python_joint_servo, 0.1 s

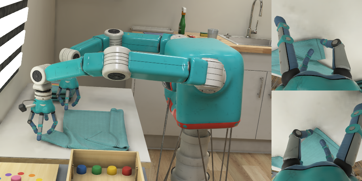R joints 91 36 -84 72 95 -79 -126, 559 -132 778, 0 0 -100, -100 1 0, 30, tips 0 -22 123, 96 0 108, 0 21 123, -94 0 110. L joints 100 29 -109 47 -59 71 30, 624 184 774, -1 1 -100, 100 0 -1, 30, tips 0 22 123, 90 0 114, 0 -21 123, -96 0 108. Torso joints 310. Base. Camera 431 1548 1343, -10 -96 -28, -99 8 8
right.servo_j([1.585, 0.622, -1.465, 1.252, 1.649, -1.387, -2.192])
right.gripper.move(0.030)
right.move_thumb(0.000, -0.022, 0.123)
right.move_index(0.096, 0.000, 0.108)
right.move_middle(0.000, 0.021, 0.123)
right.move_ring(-0.094, 0.000, 0.110)
left.servo_j([1.738, 0.511, -1.907, 0.819, -1.038, 1.241, 0.531])
left.gripper.move(0.030)
left.move_thumb(0.000, 0.022, 0.123)
left.move_index(0.090, 0.000, 0.114)
left.move_middle(0.000, -0.021, 0.123)
left.move_ring(-0.096, 0.000, 0.108)
torso.move(0.310)
base.move(0.000, 0.000, 0.000)

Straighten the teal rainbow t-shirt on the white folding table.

right.servo_j([1.579, 0.620, -1.466, 1.254, 1.645, -1.382, -2.190])
right.move_middle(0.000, 0.022, 0.123)
right.move_ring(-0.097, 0.000, 0.107)
left.servo_j([1.732, 0.507, -1.908, 0.816, -1.040, 1.237, 0.531])
left.gripper.move(0.029)
left.move_index(0.094, 0.000, 0.111)
left.move_ring(-0.097, 0.000, 0.109)
